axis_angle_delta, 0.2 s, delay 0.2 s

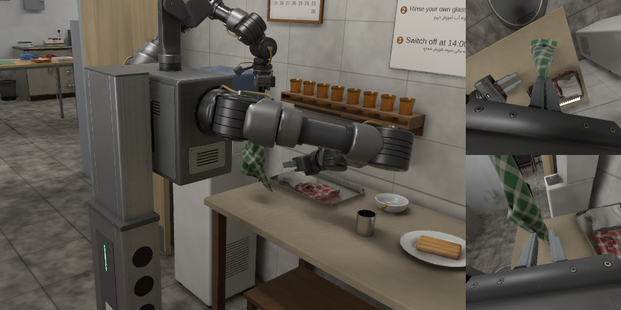R 475 -74 182, 1 94 -35, 100 -1 0, 20. L 448 52 357, 0 1 -100, 62 79 1, 2. Base. Camera -636 -1086 689, 61 73 -31, 77 -64 2

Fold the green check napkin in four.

right position: 0.1 0.4 -0.3
left position: -0.1 0.1 0.0; rotation: -0.02 0.02 -1.00 16.6; gripper: 0.1
base: 0.0 0.0 0.0
